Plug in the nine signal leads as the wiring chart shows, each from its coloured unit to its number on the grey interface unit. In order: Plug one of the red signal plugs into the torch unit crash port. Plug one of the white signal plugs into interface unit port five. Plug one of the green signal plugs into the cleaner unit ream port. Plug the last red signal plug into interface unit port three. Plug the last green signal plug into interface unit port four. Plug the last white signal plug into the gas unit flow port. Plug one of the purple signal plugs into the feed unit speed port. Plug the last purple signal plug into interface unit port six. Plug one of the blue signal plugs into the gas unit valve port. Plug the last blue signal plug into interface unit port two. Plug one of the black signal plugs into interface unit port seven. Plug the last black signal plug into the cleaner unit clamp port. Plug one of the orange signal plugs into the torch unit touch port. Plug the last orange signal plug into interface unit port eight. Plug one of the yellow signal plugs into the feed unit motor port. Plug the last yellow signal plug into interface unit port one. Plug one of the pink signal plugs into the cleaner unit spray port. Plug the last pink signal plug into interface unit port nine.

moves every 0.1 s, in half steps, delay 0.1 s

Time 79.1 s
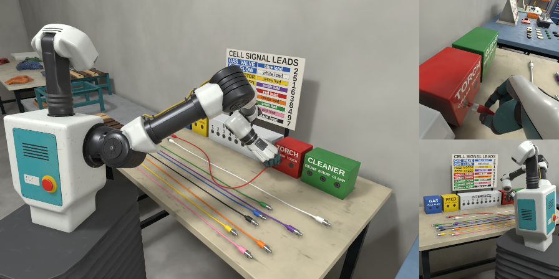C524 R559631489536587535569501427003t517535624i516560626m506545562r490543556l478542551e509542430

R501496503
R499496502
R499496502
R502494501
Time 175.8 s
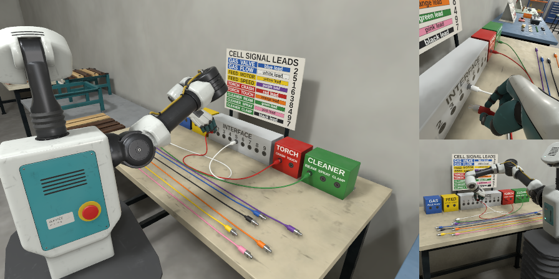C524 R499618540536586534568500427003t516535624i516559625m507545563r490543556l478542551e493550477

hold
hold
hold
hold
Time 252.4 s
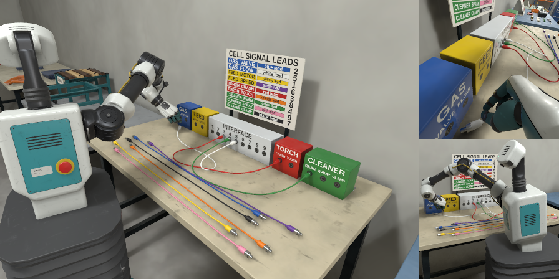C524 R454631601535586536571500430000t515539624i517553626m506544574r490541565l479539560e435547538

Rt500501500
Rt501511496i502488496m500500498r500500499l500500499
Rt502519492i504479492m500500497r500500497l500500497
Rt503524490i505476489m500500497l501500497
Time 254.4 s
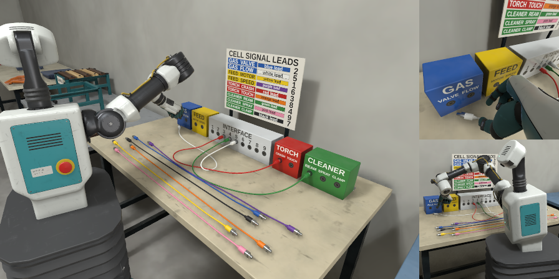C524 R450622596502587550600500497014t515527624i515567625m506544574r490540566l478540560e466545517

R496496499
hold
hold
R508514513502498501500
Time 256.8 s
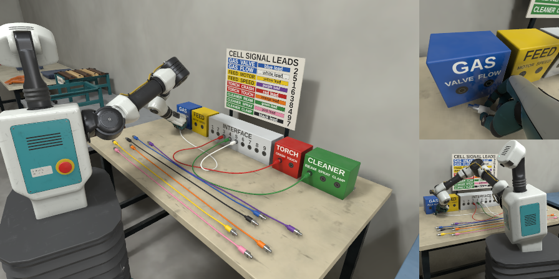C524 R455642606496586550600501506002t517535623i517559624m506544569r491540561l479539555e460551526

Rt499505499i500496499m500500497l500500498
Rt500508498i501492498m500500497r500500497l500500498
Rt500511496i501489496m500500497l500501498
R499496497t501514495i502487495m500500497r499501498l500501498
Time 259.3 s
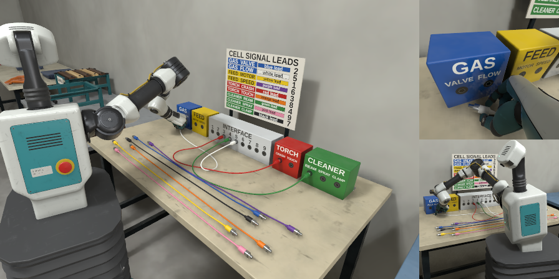C524 R455641606496586550600501506005t516534625i515564625m507543571r490540564l479539557e460551526

Rt499505500
Rt499506500
Rt499502499i500499500
Rt500509496i502490497m500500499r500500499l500501499
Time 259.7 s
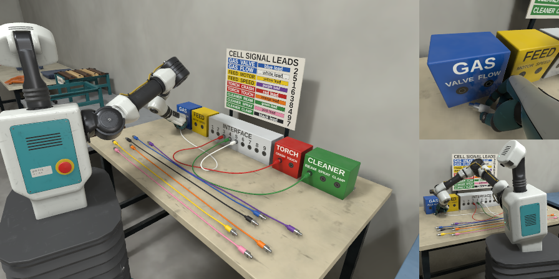C524 R455641606496586550600501506003t516537625i515565626m507544574r490540566l479539560e460551526

Rt500517492i503480493m500500497r500500497l500500497
Rt502523490i504475491l501500497
Ri504477491m500500497r500500497l501500497
R499496497m500500497r500500497l501501497
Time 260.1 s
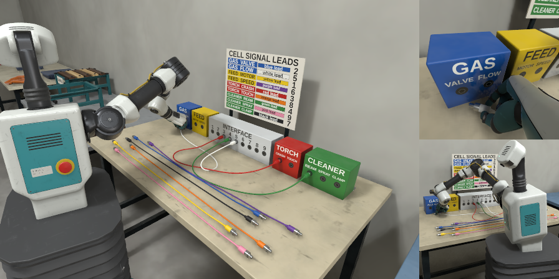C524 R455641606496586550600501506000t516538624i515562625m507544571r490540563l479539557e460551526

Rm500500497r500500497
Rt501519493i502481493m500500497r500500497l500500498
Rt501512496i500488496m500500497r500500497l500500498
R499494496t501509497i500491497m500500497l500500498
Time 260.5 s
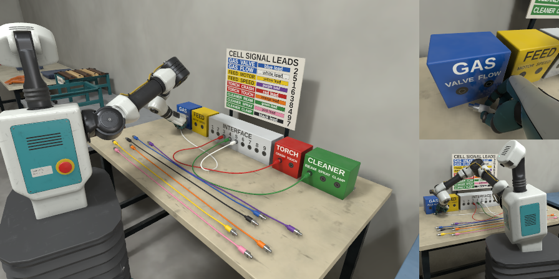C524 R455641606496586550600501506000t516538624i515562625m507544568r490540560l479540554e460551526

Rt501510497m500500497r500501497l500501498
Rm500500497
Rm500500497
Rm500501498r499501499l500501499
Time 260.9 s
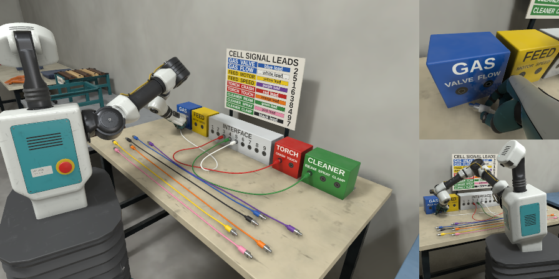C524 R455641606496586550600501506002t516537624i515562625m507544564r491541557l479540552e460551525

hold
hold
R496488494r500502499l500501500
R489480490
R478464477500502500500
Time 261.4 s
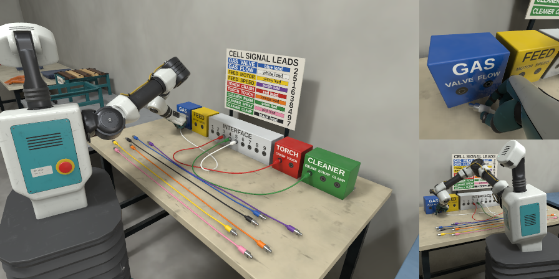C524 R454640605496586550600501506002t516537624i515563625m507545563r490543556l478542551e461550525

R471452468501508498500
R472442466500528500500
R477440470500550500500t502513495i502488496
R483448477500566500500t502515494i502486495
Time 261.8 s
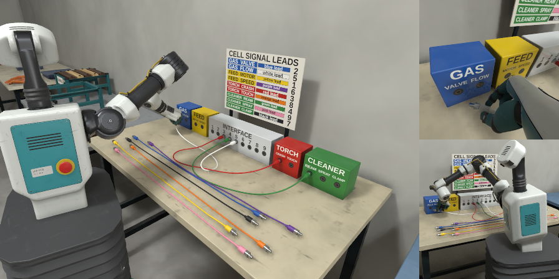C524 R449629599505586550599501488002t516537624i515562625m507545563r490543556l478542551e454542525

R488460481500570500500t503517493i503484494
R492474482500572500500t502519492i503481493
R493486485499570502500t503521491i504479492
R503508497499558502500t503522491i504478492
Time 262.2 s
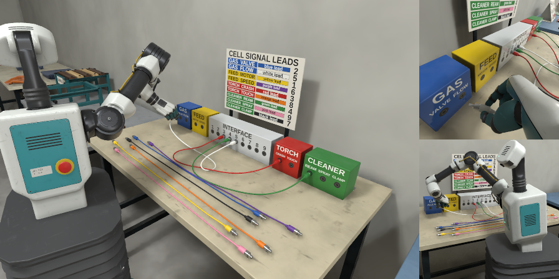C524 R448624595529586541581501441001t516538624i515562625m507545563r490543556l478542551e439539532

R514526509500542500500
R525532518500524500500
R527524520t502515494i501485494
R519512513t501509497i500491497
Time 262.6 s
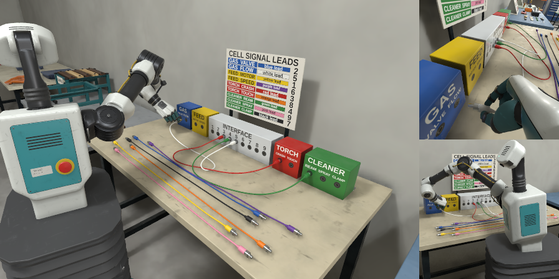C524 R453630599537587534567501426001t516538624i517562625m507545563r490543556l478542551e434547538

hold
hold
R499496497
hold
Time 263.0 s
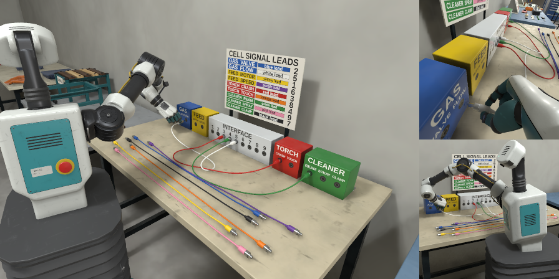C524 R454631599536586535568501426002t516537624i516562625m507545563r490543556l478542551e434547538

R501496503500504500500
R502494511501510498500
R505496515499512497500
R504496512
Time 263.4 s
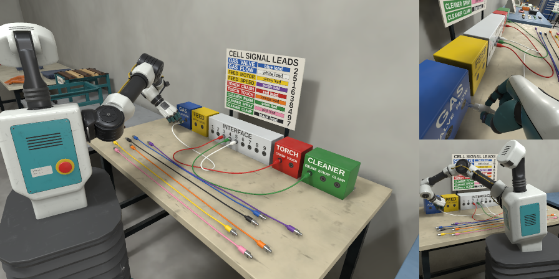C524 R454631602539586532564500423002t516537624i516562625m507545563r490543556l478542551e432550540

R504496506
R504496501502500501500
R504496499
R504496499
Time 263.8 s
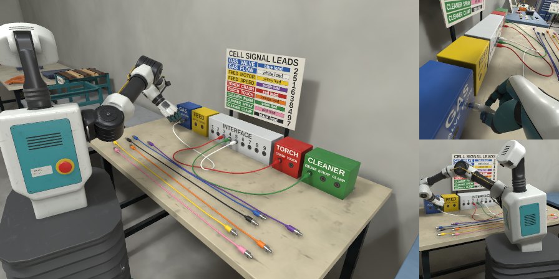C524 R455631603539586532563500422002t516537624i516562625m507545563r490543556l478542551e432551540

R504496501
R504496501
hold
Rt503511497i501489497
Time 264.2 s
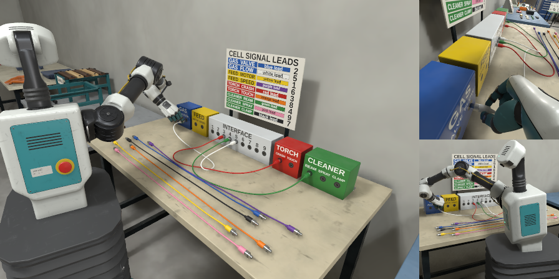C524 R456631603539586532563500422002t516538624i516563625m507545563r490543556l478542551e432552541

Rt504513496i502487496
Rt504516495i503484495
Rt504518493i503482493
R501496498500502500500t504523490i504476490
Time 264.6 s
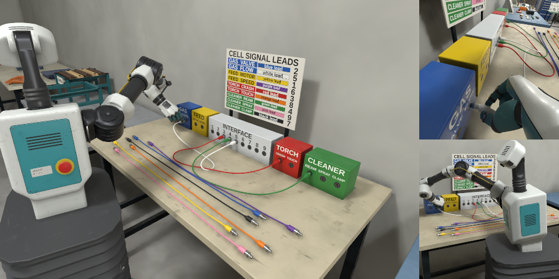C524 R456631603539586532563500422001t516538624i516563625m507545563r490543556l478542551e432552541

R499494504500508500500t505530485i506469485
R495494507500512500500t505531484i506469485
R498496506t506531484
R504500499500500500500i506468484
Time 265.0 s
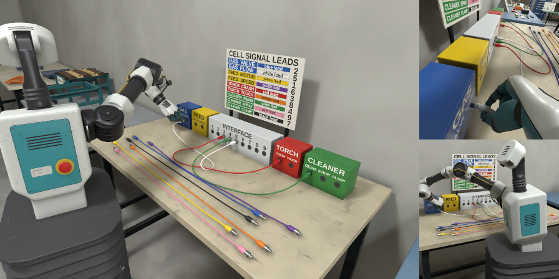C524 R456631605541587529558500419000t516539624i515562625m507545563r490543556l478542551e430554542

R510500495500494500500
R512500496
R508498501503502499500
R502496507503512499500
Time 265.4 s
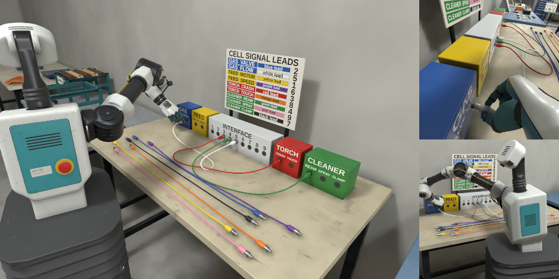C524 R457631604540586530560500420000t515540624i516562625m507545563r490543556l478542551e431554542

R500496511500518500500
R500496513500516500500
R504494508500506500500
R508492503503494499500
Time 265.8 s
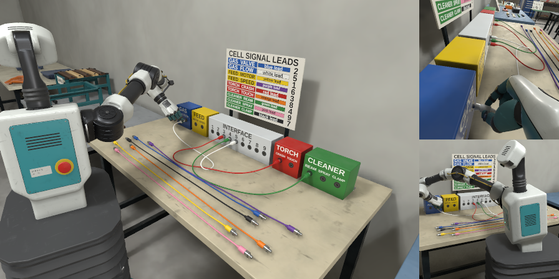C524 R456631605543587525552500414000t515540623i516563625m507545563r490543556l478542551e428559544

hold
R508496503
hold
Rt509529485i506467484
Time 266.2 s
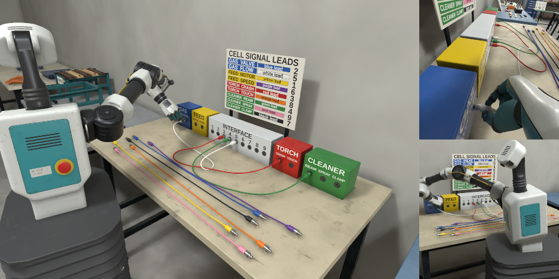C524 R457630605542587527554500416000t514540623i516563625m507545563r490543556l478542551e429557543

hold
R508496501500496500500
R513494498500492500500
hold
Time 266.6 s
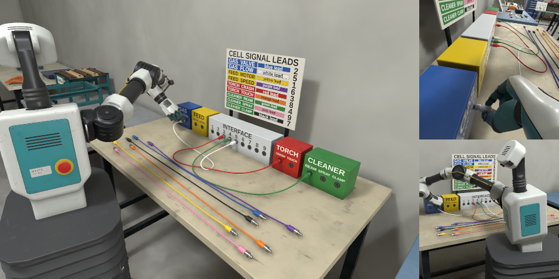C524 R457630605541587527556500417000t514540623i515563625m507545563r490543556l478542551e430556543

R509496503503502499500
R505498508503508499500
R502500511503512499500
R504500508
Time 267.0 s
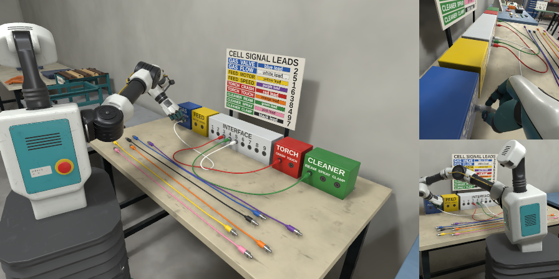C524 R458630606542587526552500415000t514540623i515563625m507545563r490543556l478542551e429559544

R508502503501496498500
R511502498501488498500
R512500496503486499500
Rt511529485
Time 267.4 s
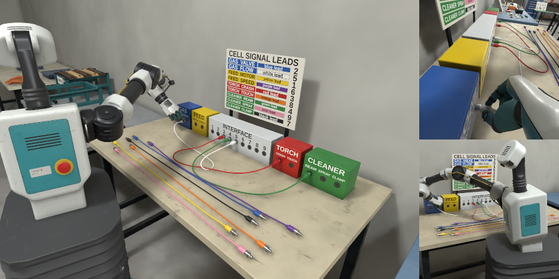C524 R458630606541586529556500417000t514540623i515563625m507545563r490543556l478542551e430557543

R508498503500502500500
R504498506500508500500
hold
hold
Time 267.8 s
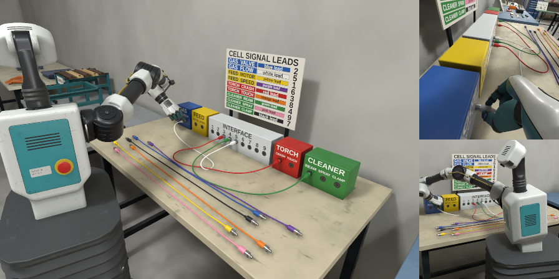C524 R458630606542587527554500416000t514540623i515563625m507545563r490543556l478542551e429558543

hold
R502498501t506515494i503482494
R501498498t499500500i500499500
R499498497500500500500t500498500i500502500
R499494497t500496500i500504500
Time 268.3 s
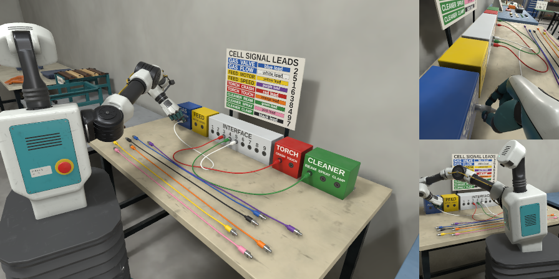C524 R458630606542587527554500416002t513539624i515565626m507545563r490543556l478542551e430557543

R494476494t501489500i500505499m500500502r500499502l500499501
R488454485500496500500t501487501i500505500m500499506r500498505l501498505
R475438474500488500500t501491501i500501500r500499504l500499503
R470428466500478500500i500497501m499500506r500498506l501498506
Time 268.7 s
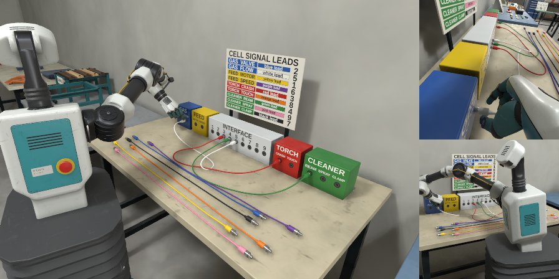C524 R456624604541587529557500418016t515527624i515570625m507544568r490542560l478540554e431550540

R474408467499466502500m499500506r500499505
R485388476499456504500
R499382491495446507500m500499503l500500502
R507392505492438510500r500500502
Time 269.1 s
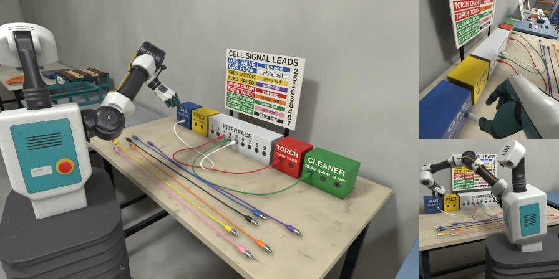C524 R452603600528588538579502439014t515526624i515567626m506544573r490541565l479539558e440534527

R500416511490434511500m500500501
R488444509492432510500
R474472508495428507500
R462496505500428506500
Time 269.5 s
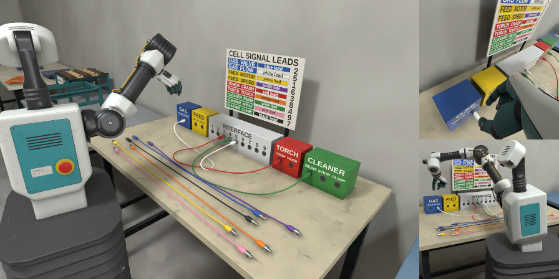C524 R449591603502591540598506483014t515526624i515567626m506544574r490541566l479539559e452529516

R452522504502426505500
R442538500505428504500
R432556499508428501500
R425568496511430500500
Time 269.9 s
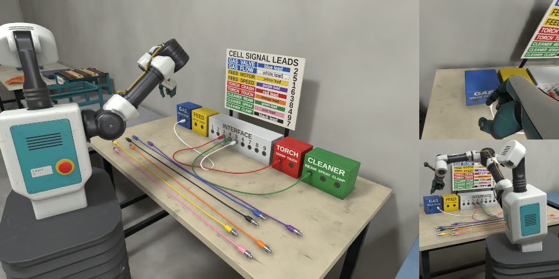C524 R437599604479590538594508534014t515526624i515567626m506544574r490541566l479539559e463535511

R420586492513434498500
R422596491515440499500
R440584489513456500500
R460566488510470502500
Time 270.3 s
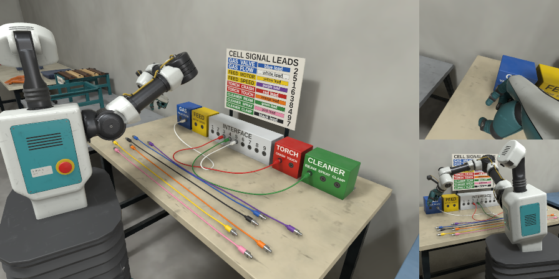C524 R421617602465587534572502570014t515526624i515567626m506544574r490541566l479539559e470547513

R482534491506486500500
hold
hold
hold
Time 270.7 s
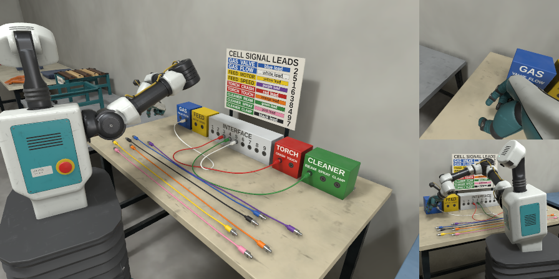C524 R419622602463586534567500574014t515526624i515567626m506544574r490541566l479539559e471550514

B497502499
B489506497
B477512494
B465519491
